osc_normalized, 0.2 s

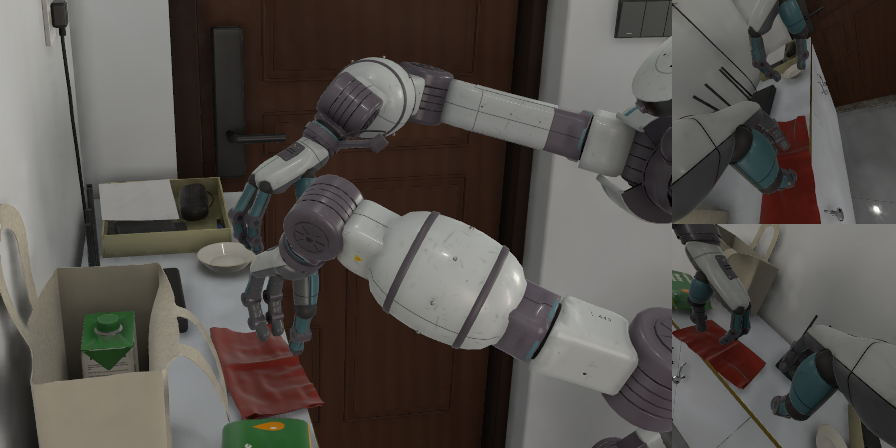R 874 20 1088, 16 7 -98, 93 34 17, 47, tips 21 24 153, 30 90 154, 6 93 154. L 885 217 1028, 1 -1 -100, -46 89 -1, 36, tips 21 -29 154, 30 -85 155, 6 -87 155. Camera 1044 1404 1679, -18 -91 -37, -98 19 1

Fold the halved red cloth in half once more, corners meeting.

[0.000, 0.000, 0.000, 0.000, 0.000, 0.000, 0.22, 0.000, 0.000, 0.000, 0.000, 0.015, -0.004, 0.000, -0.006, -0.003, 0.029, -0.037, -0.027, -0.008, 0.011, -0.122, 0.39, 0.000, 0.007, 0.006, 0.000, -0.018, 0.000, 0.000, -0.008, 0.006]
